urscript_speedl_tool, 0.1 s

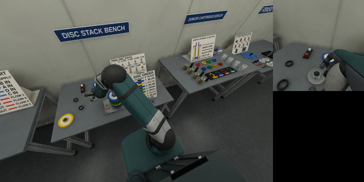R -412 685 472, -56 82 -14, -25 -1 97, 35, tips 15 12 111, 15 81 112, 6 44 74. Base. Camera 850, 0 79 62, 100 0 0

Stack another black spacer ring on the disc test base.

speedl(in_tool([0.041, 0.022, 0.220, 0.10, 0.03, -0.13]), a=5)
rq_move(161)
set_thumb([0.000, 0.000, 0.000])
set_index([0.000, 0.000, 0.000])
set_middle([0.000, 0.000, 0.000])
set_base([0.000, 0.000, 0.00])
